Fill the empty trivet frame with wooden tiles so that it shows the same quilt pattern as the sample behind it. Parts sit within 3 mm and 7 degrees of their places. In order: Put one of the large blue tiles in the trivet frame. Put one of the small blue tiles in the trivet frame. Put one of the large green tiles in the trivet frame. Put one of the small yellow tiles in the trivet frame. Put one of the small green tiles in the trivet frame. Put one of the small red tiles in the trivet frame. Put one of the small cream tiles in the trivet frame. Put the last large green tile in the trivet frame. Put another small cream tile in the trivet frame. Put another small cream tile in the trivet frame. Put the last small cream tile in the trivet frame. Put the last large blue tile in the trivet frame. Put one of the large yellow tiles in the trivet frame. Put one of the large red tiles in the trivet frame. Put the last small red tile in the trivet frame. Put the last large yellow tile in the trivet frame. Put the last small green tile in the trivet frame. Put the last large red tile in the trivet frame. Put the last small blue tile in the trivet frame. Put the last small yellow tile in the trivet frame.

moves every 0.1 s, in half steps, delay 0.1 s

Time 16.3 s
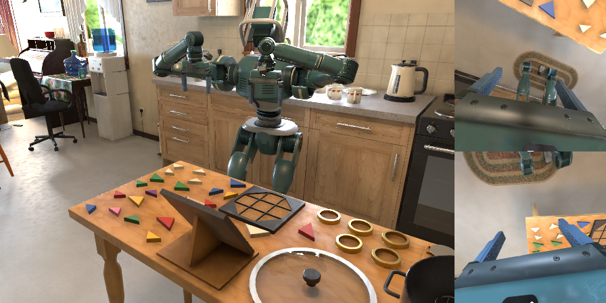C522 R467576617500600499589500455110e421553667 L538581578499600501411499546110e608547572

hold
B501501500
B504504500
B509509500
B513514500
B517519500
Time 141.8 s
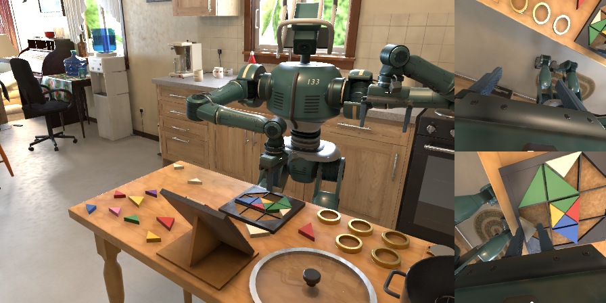C522 R540640513499600501439500420029e474575551 L622582503499600501411499546110e687560514

R505514496
R500512500
R500508500
hold
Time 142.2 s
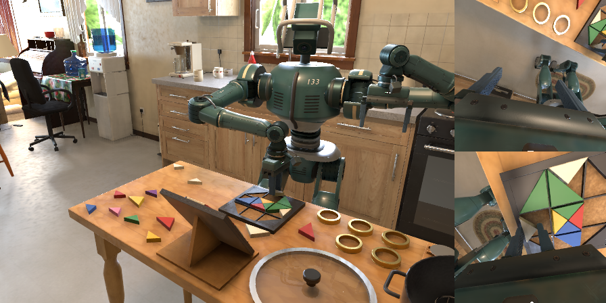C522 R541643513499600500440500420028e476577549 L621582503499600501411499546110e687560514

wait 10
R500502500
R498504501
R498504501
R500506500
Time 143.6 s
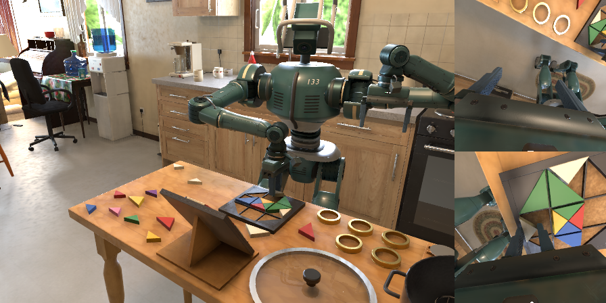C522 R541643513499600500440500420029e476578550 L622582503499600501411499546110e687560514

R500508500
R500508500
hold
R501502502
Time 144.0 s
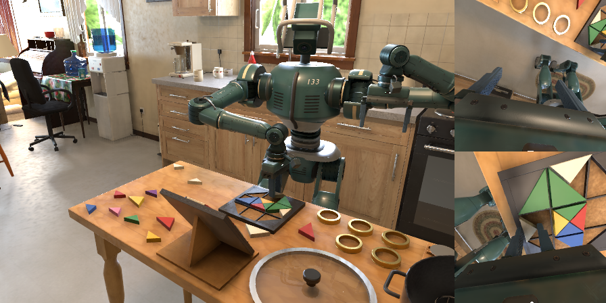C522 R541644513500600500440500420029e476578550 L622582503499600501411499546110e687560514

R501502502
R501502502
hold
hold
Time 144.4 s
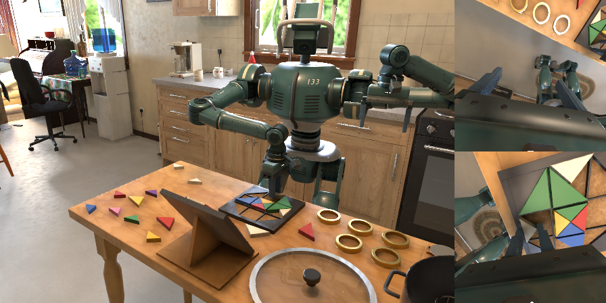C522 R541645513499600500440500420029e476578550 L622582503499600501411499546110e687560514

hold
hold
hold
hold
hold
R500500500500500500504
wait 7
R500498500
R500494500
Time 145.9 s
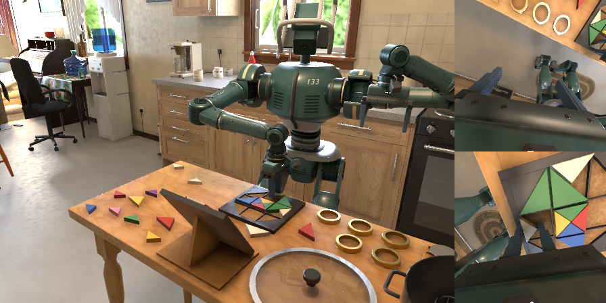C522 R541645513499600500440500420033e476579550 L622582503499600501411499546110e687560514

R500490500
R500486500
R502486499
R502490499
